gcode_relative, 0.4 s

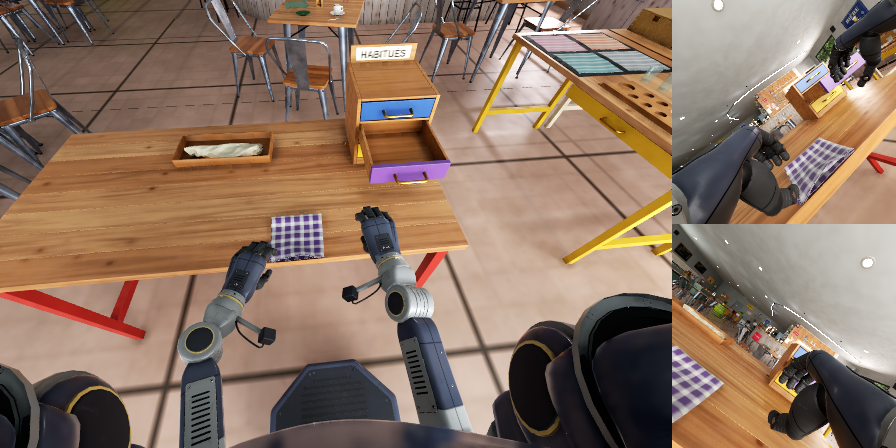R 461 -111 128, 70 10 -71, 70 10 70, 40, tips 15 19 125, 21 75 126, 4 74 125, -12 75 122, -28 77 109. L 405 131 90, 59 -21 -78, -73 26 -63, 35, tips 15 -22 124, 21 -72 125, 4 -72 125, -13 -73 121, -28 -74 110. Base. Head -6 54. Camera 103 -7 661, 58 -6 -81, -10 -100 0

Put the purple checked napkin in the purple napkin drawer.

T1 G91 G1 X-33.7 Y69.2 Z-20.9 A-0.5 B2.7 C7.1 S40.3
T2 G91 G1 X0.0 Y0.0 Z0.0 A0.0 B0.0 C0.0 S35.2
